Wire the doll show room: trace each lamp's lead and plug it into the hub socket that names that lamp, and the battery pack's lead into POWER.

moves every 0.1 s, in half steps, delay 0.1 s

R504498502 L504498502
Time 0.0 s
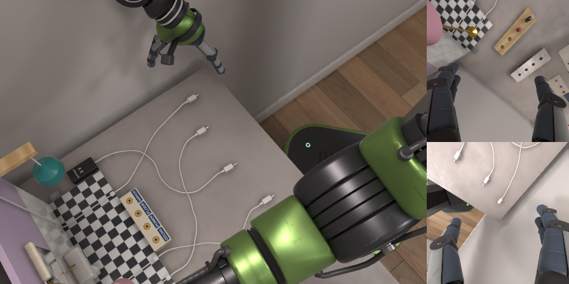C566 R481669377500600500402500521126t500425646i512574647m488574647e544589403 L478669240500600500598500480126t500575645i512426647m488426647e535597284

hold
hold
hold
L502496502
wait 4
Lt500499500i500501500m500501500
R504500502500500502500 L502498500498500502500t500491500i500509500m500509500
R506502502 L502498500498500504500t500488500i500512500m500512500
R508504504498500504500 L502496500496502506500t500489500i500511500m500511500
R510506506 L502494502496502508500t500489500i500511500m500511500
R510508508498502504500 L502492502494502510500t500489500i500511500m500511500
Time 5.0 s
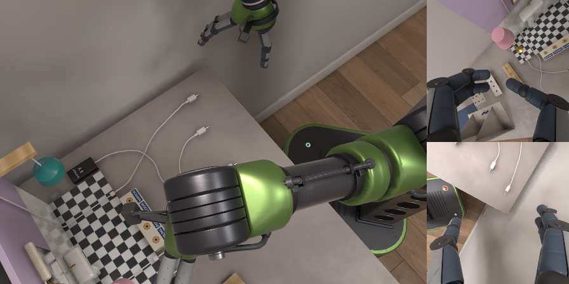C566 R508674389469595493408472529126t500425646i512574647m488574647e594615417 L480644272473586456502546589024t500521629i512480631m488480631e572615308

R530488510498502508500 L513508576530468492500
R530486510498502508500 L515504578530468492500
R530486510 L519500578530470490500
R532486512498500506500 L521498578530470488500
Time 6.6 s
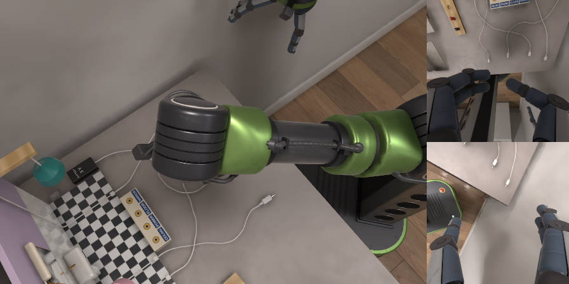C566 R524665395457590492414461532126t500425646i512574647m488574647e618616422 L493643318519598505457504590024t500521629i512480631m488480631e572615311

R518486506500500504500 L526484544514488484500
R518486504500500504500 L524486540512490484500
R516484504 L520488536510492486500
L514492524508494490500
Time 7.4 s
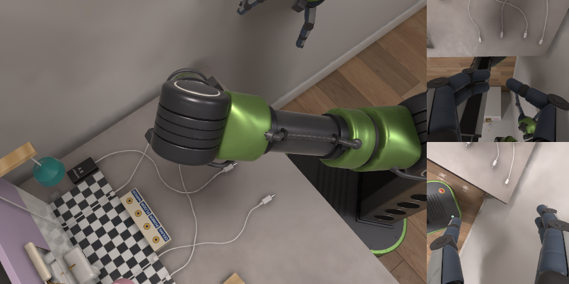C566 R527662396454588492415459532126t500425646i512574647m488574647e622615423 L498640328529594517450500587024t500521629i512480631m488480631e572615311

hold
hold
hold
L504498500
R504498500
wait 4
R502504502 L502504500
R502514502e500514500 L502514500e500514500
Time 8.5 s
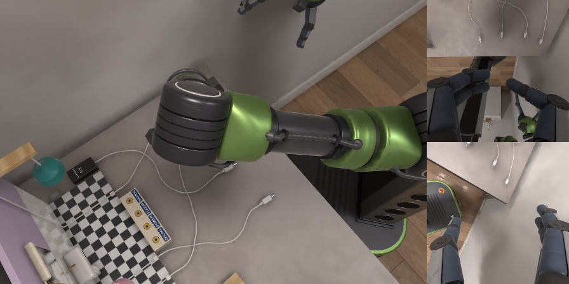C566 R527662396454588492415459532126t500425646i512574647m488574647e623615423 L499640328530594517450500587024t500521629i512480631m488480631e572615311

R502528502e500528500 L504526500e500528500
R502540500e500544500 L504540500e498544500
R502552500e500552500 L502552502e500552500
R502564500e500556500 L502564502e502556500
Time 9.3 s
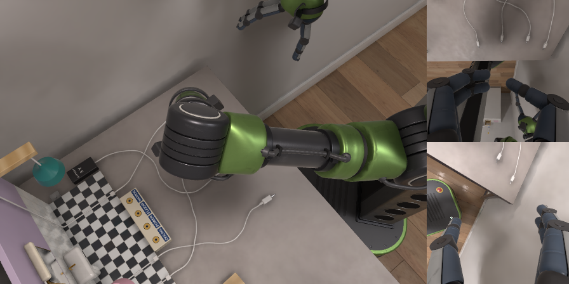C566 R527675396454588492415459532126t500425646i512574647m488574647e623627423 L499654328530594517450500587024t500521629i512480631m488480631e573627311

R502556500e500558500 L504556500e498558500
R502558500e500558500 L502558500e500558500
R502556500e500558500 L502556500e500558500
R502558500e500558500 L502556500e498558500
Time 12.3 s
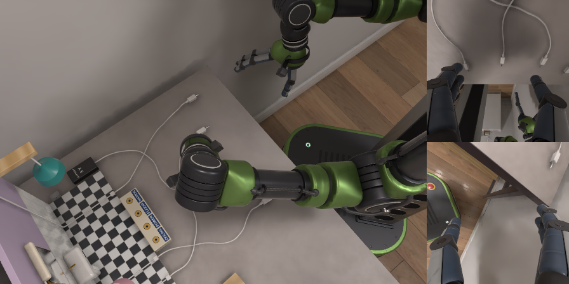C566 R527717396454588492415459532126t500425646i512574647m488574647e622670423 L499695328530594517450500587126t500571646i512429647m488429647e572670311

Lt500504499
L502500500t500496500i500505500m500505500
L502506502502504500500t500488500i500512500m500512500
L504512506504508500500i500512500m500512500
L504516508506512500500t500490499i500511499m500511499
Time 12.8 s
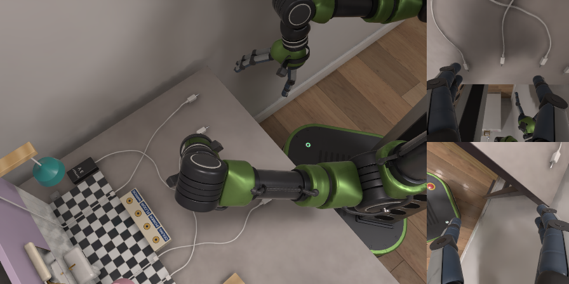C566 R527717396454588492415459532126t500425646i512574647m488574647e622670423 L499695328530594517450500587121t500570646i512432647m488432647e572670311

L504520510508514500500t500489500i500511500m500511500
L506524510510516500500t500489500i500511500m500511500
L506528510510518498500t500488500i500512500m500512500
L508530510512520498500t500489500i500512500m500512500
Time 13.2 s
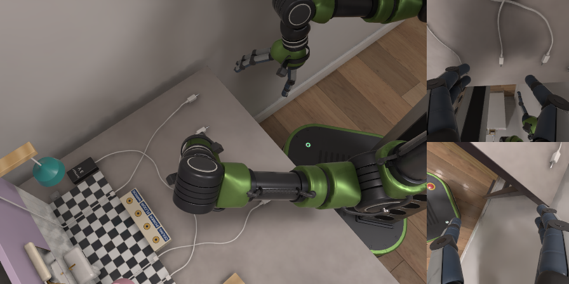C566 R527717396454588492415459532126t500425646i512574647m488574647e622670423 L499698329531593518456497590092t500556646i512446647m488446647e572670311

L508530510512520500500t500489500i500512500m500512500
L510532510512520500500t500488500i500512500m500512500
L510532510512520500500t500488500i500512500m500512500
L510530510512520500500t500488500i500512500m500512500
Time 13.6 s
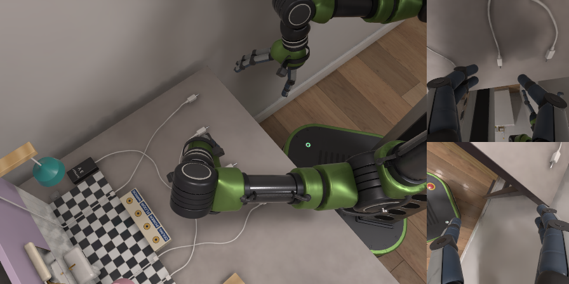C566 R527717396454588492415459532126t500425646i512574647m488574647e622670423 L500704331534592521468491594061t500540646i512462647m488462647e571670311

L508528512512520500500t500488500i500512500m500512500
L508526512510520500500t500488500i500512500m500512500
L508526512510518498500t500487500i500512500m500512500
L508524510508516498500t500491497i500507498m500507498
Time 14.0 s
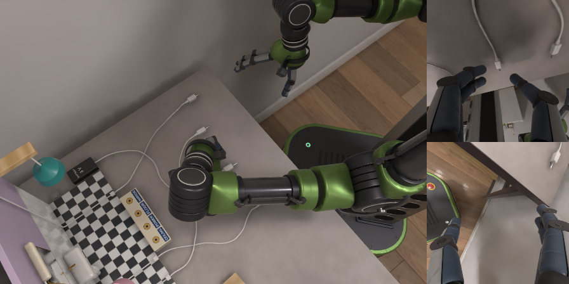C566 R527717396454588492415459532126t500425646i512574647m488574647e622670423 L501708333536590522477485596037t500528646i512474647m488474647e570670311

L508520508508512500500t500497500i500503500m500503500
L506512506504508500500t500493497i500506498m500506498
Lt500482494i500514496m500514496
Lt500497499i500503499m500503499
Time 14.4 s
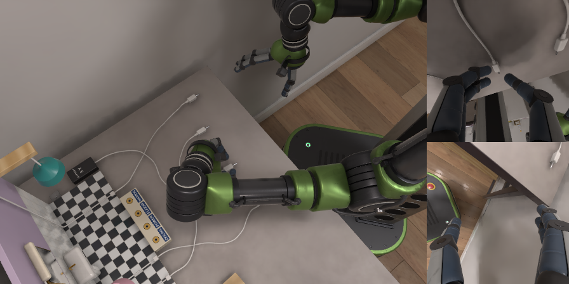C566 R527717396454588492415459532126t500425646i512574647m488574647e622670423 L502712334539589523484482597017t500517644i512483646m488483646e569669311

Lt500489496i500509497m500509497
Lt500510504i500493503m500493503
hold
Lt500510504
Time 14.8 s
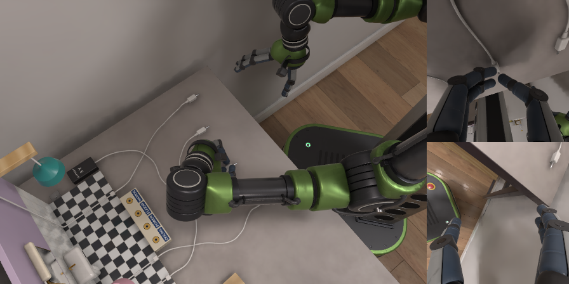C566 R527717396454588492415459532126t500425646i512574647m488574647e622670423 L502712334539589523485482597002t500509641i512490644m488490644e569669311

hold
hold
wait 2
L500502500
L500506502500502500500
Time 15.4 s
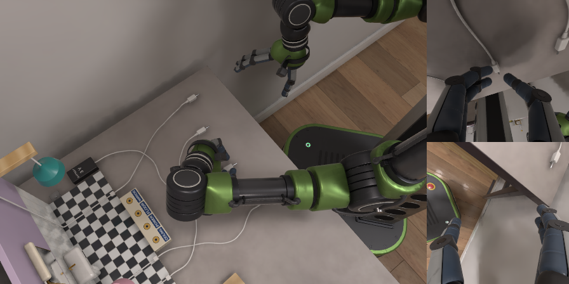C566 R527717396454588492415459532126t500425646i512574647m488574647e622670423 L502712334539589523485482597019t500518645i512483647m488483647e569669311

L500510502
L500514502
L500516500500502502500
L500518500
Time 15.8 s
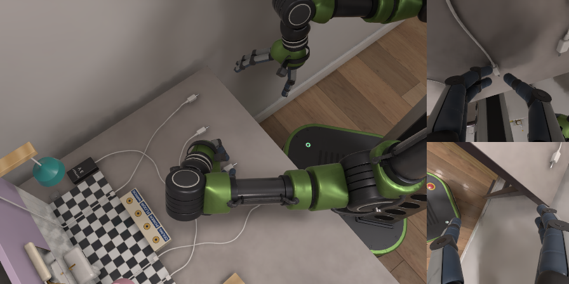C566 R527717396454588492415459532126t500425646i512574647m488574647e622670423 L502714334539589523485482597019t500518645i512483647m488483647e569669311

L500518502502502502500
L502518504
L502518504
L502520504500502500500
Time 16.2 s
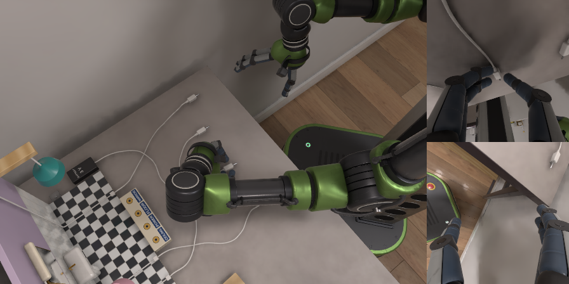C566 R528717396454588492415459532126t500425646i512574647m488574647e622670423 L502716334539589523486481597018t500518645i512485645m488483647e568669311

Li500496503
L502516502i500494504
Li500492505
Li500490506
L502514504i500489506
Li500487507
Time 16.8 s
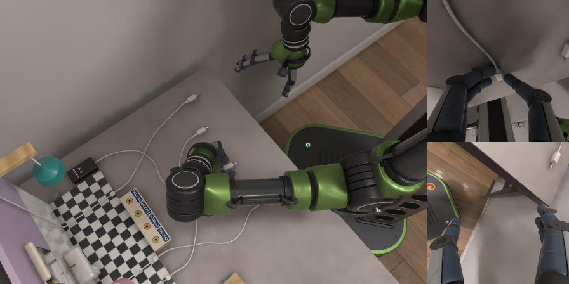C566 R528717396454588492415458532126t500425646i512574647m488574647e622670423 L502716334538590522487482597016t500518645i512488643m488483647e568669311

Li500486507
L502518504i500485508
L502520504i500484508
Li500483508
Li500481508
Li500480508
Li500478508
Li500477508
Li500476508
Li500475508
L502516502i500474508
L504510502
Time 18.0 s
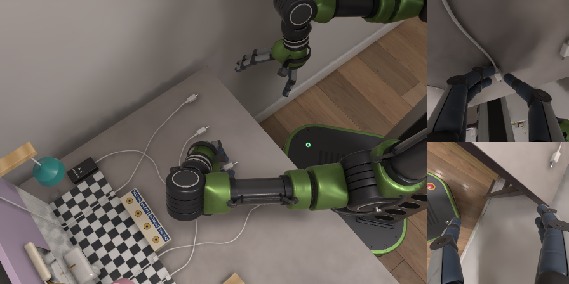C566 R528717396454588492415458532126t500425646i512574647m488574647e622670423 L502716334538590522487482598016t500518645i512487645m488483647e568669311

L504504500498498502500i500473508
L504496500494494506500i500473507
L506488498488490510500i500473506
L508482498484486514500i500474505
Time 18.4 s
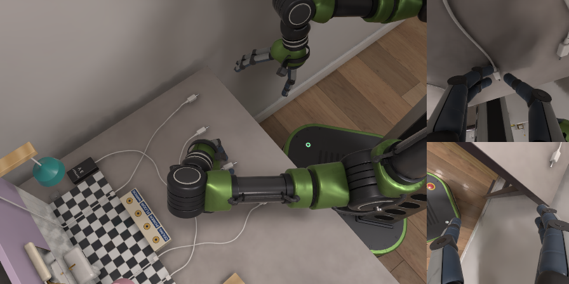C566 R527717396454588492415459532126t500425646i512574647m488574647e622670423 L501715335536591521486483598019t500518645i512483648m488483647e569669311

L510482498480482520500
L510484500478480522500i500489500
L510486500476480524500i500510497
L508490502476480524500i500519495
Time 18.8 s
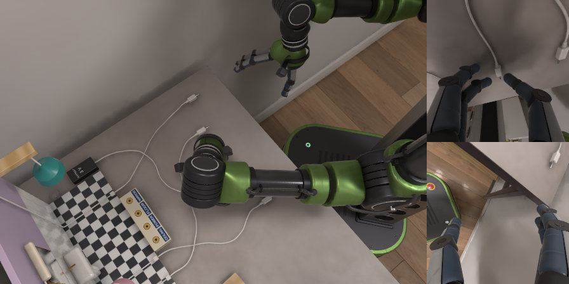C566 R527717396454588492415459532126t500425646i512574647m488574647e622670423 L502713334525596513478492597030t500518645i512461652m488483647e576670312

L508494502476480524500i500519496
L506496502478482524500i500512497
L506498502482484520500
L506498502484486518500
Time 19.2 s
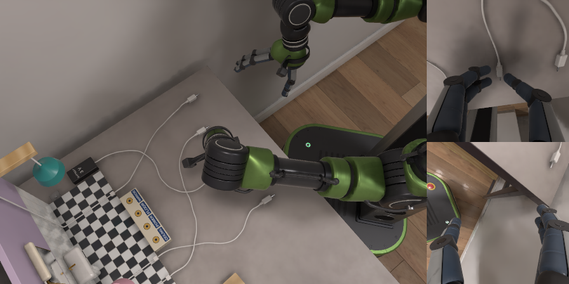C566 R527717396454588492415459532126t500425646i512574647m488574647e622670423 L503712334510599502468501595019t500518645i512481647m488483647e587671312

hold
hold
hold
hold
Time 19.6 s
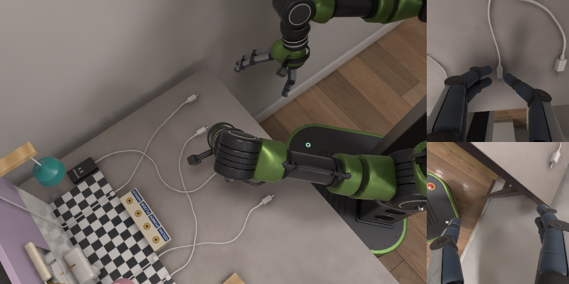C566 R527717396454588492415459532126t500425646i512574647m488574647e622670423 L503711334505600498464504593019t500518645i512482647m488483647e591671312

hold
L500504500
L500508502500502500500
L500514502
L500518504500504500500
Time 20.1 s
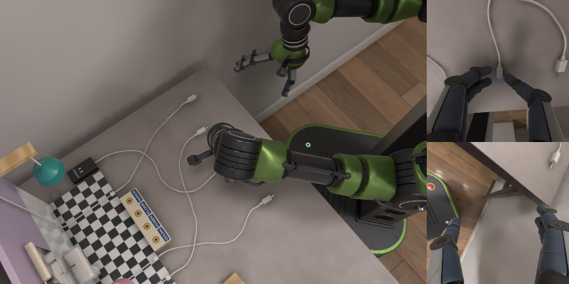C566 R527717396454588492415459532126t500425646i512574647m488574647e622670423 L503712334505600498464504593019t500518645i512482647m488483647e591671312

L500522502500504500500
L502524502500504500500
L502522500500504502500
L502520500
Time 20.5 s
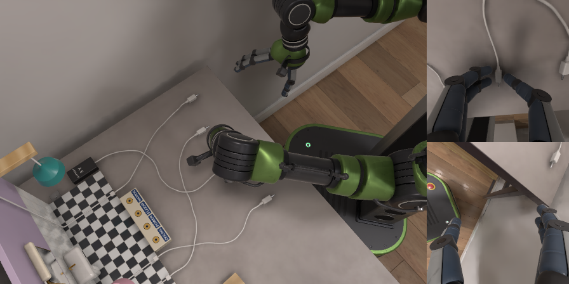C566 R527717396454588492415459532126t500425646i512574647m488574647e622670423 L502716335505600498466504594019t500518645i512482647m488483647e590671312

hold
L502508500500502500500
hold
Li500501500
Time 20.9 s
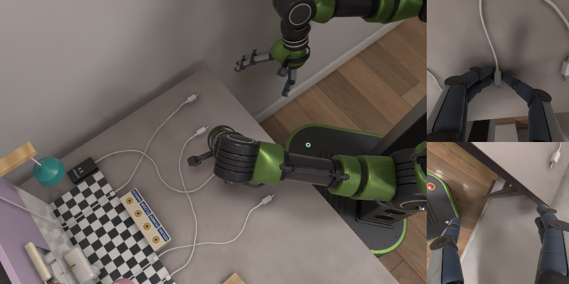C566 R528717396454588492415459532126t500425646i512574647m488574647e622670423 L502717335504600498467503594018t500517645i512482647m488483647e591671312

Lt500502501
hold
Lt500498501i500505500m500504500
L500506498t500497501m500505500
L500504498i500505500m500505500
Lt500496500i500505500m500505500
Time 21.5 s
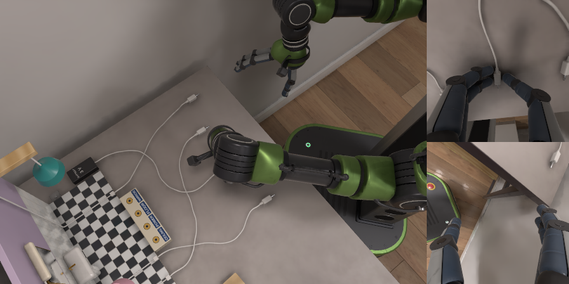C566 R528717396454588492415459532126t500425646i512574647m488574647e622670423 L502717335504600498468503595014t500516645i512485647m488485647e591671312

Lt500496500i500505500m500505500
Lt500495500i500505500m500505500
Lt500501501i500506500m500501500
Lt500498499i500502499m500503499
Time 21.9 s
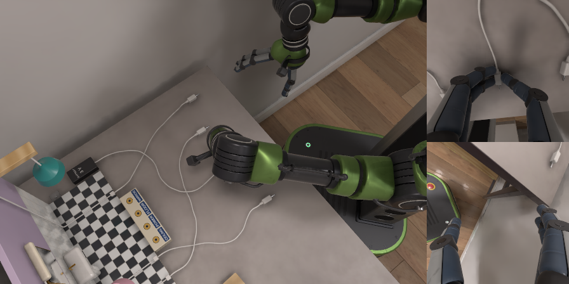C566 R527717396454588492415459532126t500425646i512574647m488574647e622670423 L502717335504600498468503595007t500514646i512489647m488489647e590671312

Lt500494498i500505498m500506498
Lt500491497i500507497m500508497
Lt500491497
hold
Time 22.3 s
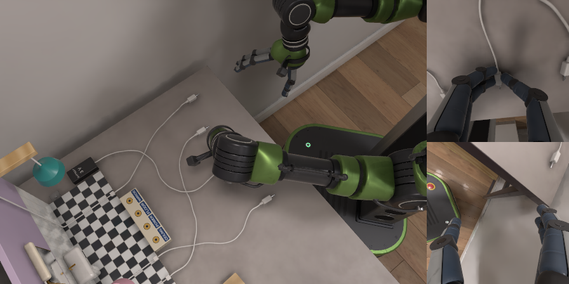C566 R527717396454588492415459532126t500425646i512574647m488574647e622670423 L502717335504600498468503595005t500513645i512491647m488490647e590671312

hold
hold
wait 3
L504498498
L504490498t500488495i500509496m500511495
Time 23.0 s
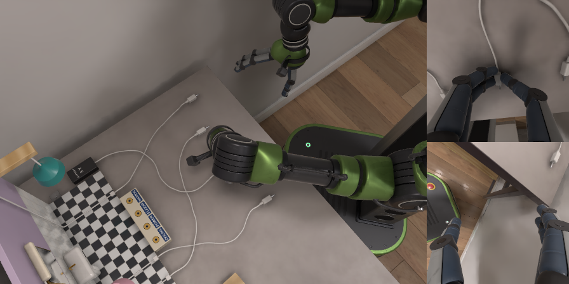C566 R527717396454588492415459532126t500425646i512574647m488574647e622670423 L502717335505600498468503595005t500512645i512492647m488490647e590671312

L502482500t500484492i500512494m500515493
L500474502t500486494i500511495m500513495
L500472502t500489496i500508497m500511496
L502472502i500507497
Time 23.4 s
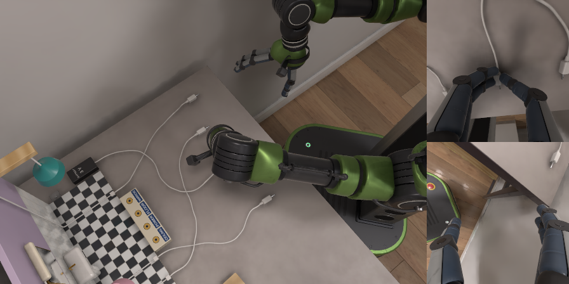C566 R527717396454588492415459532126t500425646i512574647m488574647e622670423 L502715335505600498468504595002t500511644i512493646m488490647e590671312

L502474500m500512495
L502476500
L502484500
hold
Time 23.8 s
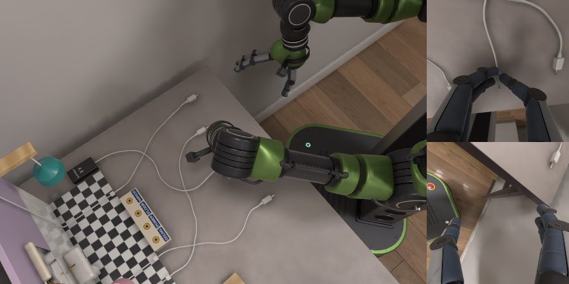C566 R527717396454588492415459532126t500425646i512574647m488574647e622670423 L502711335505600498468504595003t500511645i512493646m488489648e589671312

hold
hold
hold
hold
L502498500
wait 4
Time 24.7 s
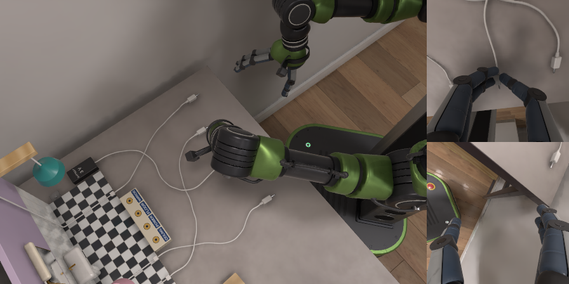C566 R527717396454588492415459532126t500425646i512574647m488574647e622670423 L502710335505600498468504595002t500511645i512493646m488489648e589671312

hold
hold
hold
hold
hold
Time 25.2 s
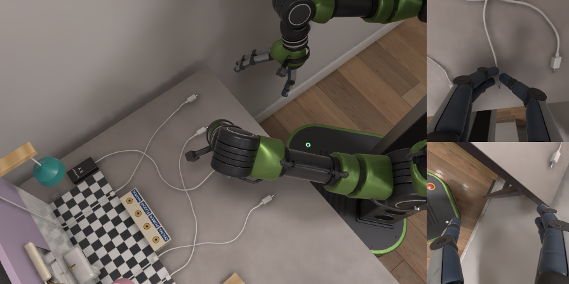C566 R527717396454588492415459532126t500425646i512574647m488574647e622670423 L502710335505600498468504595002t500511645i512494646m488489648e589671312

hold
hold
hold
hold
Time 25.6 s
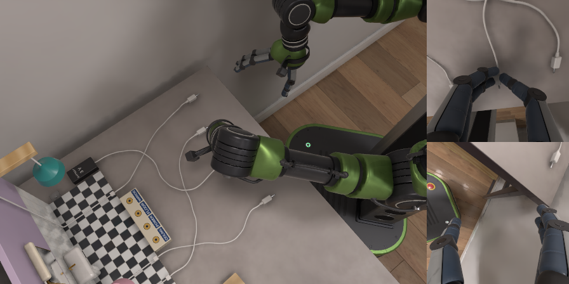C566 R527717396454588492415459532126t500425646i512574647m488574647e622670423 L502710335505600498468504595002t500511645i512494646m488489648e589671312

hold
hold
hold
hold
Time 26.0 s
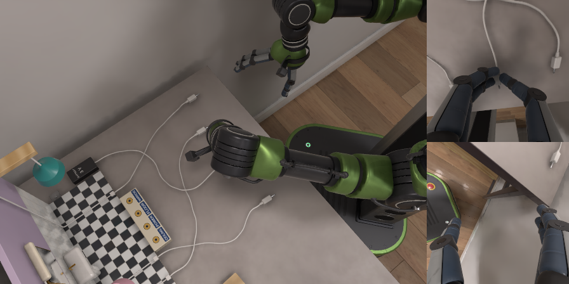C566 R527717396454588492415459532126t500425646i512574647m488574647e622670423 L502710335505600498468504595002t500511645i512494645m488489648e589671312

hold
hold
hold
hold
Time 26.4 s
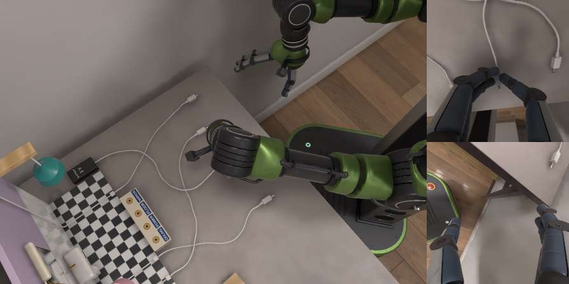C566 R527717396454588492415459532126t500425646i512574647m488574647e622670423 L502710335505600498468504595002t500511645i512494645m488489648e589671312

hold
hold
hold
hold
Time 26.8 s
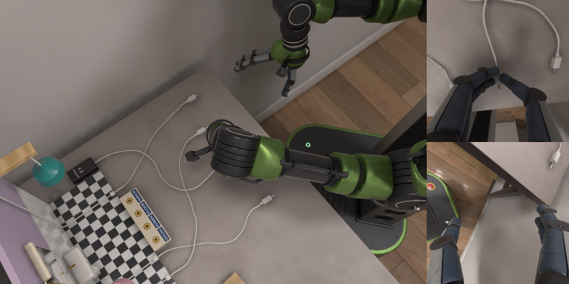C566 R527717396454588492415459532126t500425646i512574647m488574647e622670423 L502710335505600498468504595002t500511645i512494645m488489648e589671312

hold
hold
hold
hold
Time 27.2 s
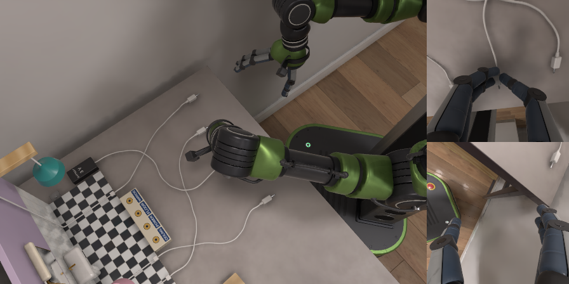C566 R527717396454588492415459532126t500425646i512574647m488574647e622670423 L502710335505600498468504595002t500511645i512495645m488489648e589671312

hold
hold
hold
hold
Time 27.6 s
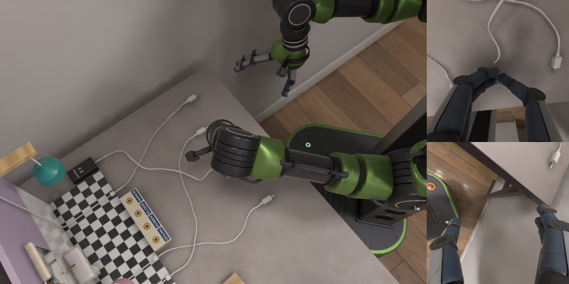C566 R527717396454588492415459532126t500425646i512574647m488574647e622670423 L502710335505600498468504595000t500505642i512497644m488496645e589671312

Lt500495498i500505498m500506498
Lt500494497i500506498
Lt500493496m500507497
Lt500492496i500507497
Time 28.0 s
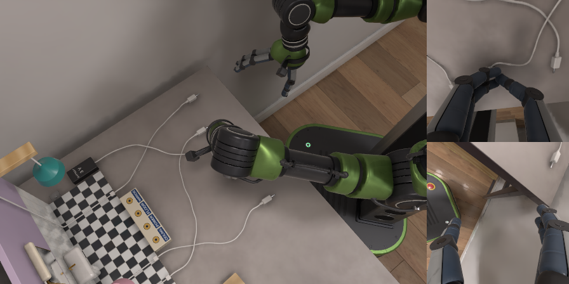C566 R527717396454588492415459532126t500425646i512574647m488574647e622670423 L502710335505600498468504595000t500505642i512497644m488497645e589671312

Lt500491496i500508497m500508496
Lt500491496
Li500508496m500509496
Lt500490495i500508496
